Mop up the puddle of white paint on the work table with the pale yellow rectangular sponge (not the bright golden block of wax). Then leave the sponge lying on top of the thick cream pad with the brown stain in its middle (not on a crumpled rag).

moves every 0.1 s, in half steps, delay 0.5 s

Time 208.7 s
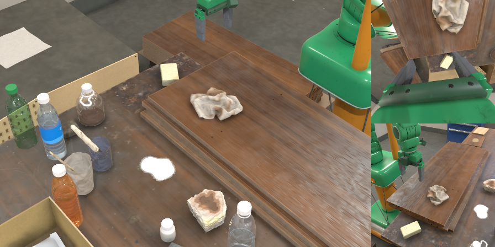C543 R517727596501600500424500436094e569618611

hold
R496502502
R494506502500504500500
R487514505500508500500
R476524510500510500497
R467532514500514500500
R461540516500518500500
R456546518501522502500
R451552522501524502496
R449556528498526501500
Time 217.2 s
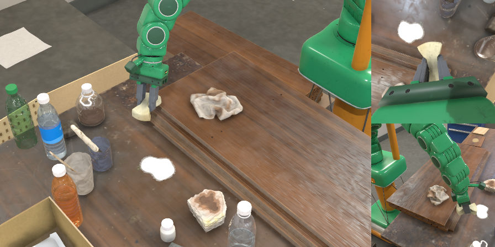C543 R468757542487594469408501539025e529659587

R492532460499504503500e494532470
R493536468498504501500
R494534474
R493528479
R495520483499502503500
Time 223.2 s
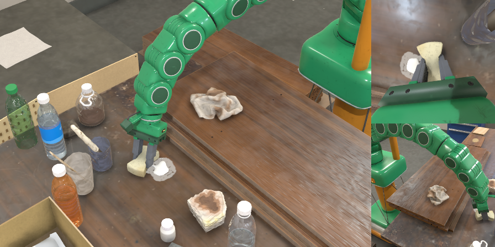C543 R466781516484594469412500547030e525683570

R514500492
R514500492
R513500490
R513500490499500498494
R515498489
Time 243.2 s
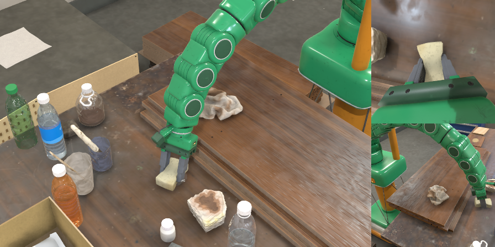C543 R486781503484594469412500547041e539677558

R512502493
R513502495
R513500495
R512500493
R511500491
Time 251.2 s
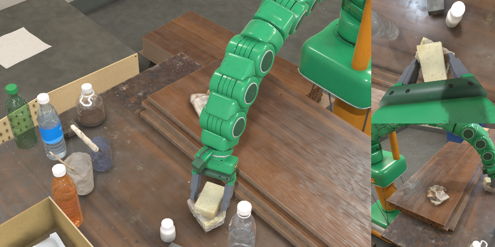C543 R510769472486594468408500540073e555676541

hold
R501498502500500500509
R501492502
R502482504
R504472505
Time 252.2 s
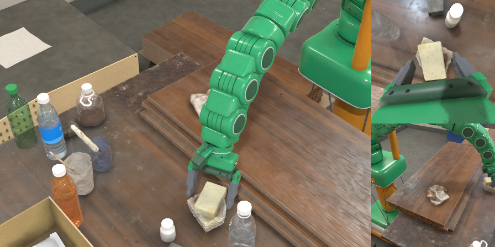C543 R510764472486594468408500540094e556672542

R511446526
R513446527
R514448524
R513458525
R512466523
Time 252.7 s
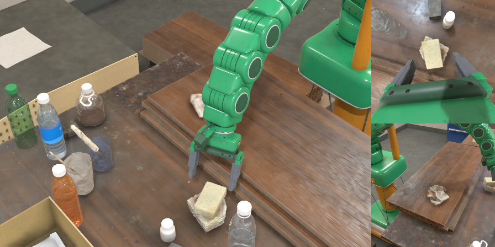C543 R511751477486594468408500540094e560661546

R510474520
R507484512
R503492507
hold
R501500502
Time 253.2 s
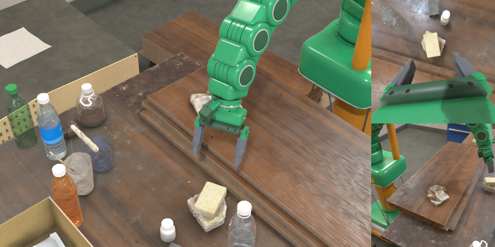C543 R515739484486594468408500540094e567649550

hold
hold
hold
hold
hold
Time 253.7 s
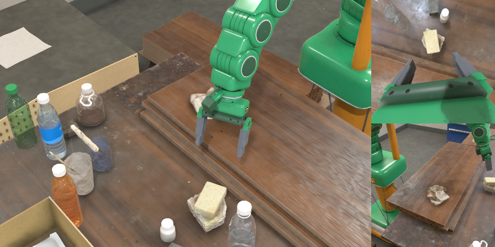C543 R516737486486594468408500540094e568646551

R500498500
hold
hold
hold
hold
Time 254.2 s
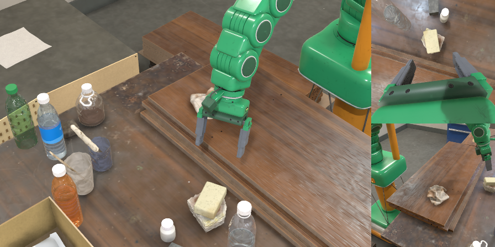C543 R516737486486594468408500540094e568646551

hold
hold
hold
hold
hold
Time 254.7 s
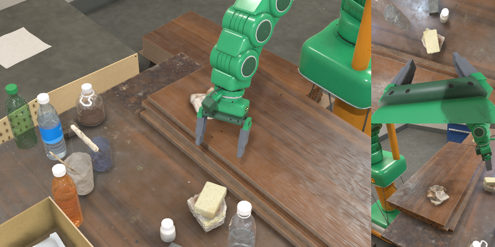C543 R516737486486594468408500540094e568646551

hold
hold
hold
hold
hold
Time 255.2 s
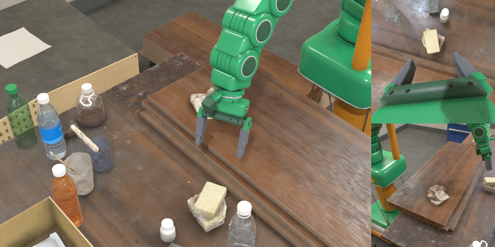C543 R516737486486594468408500540094e568646551

done
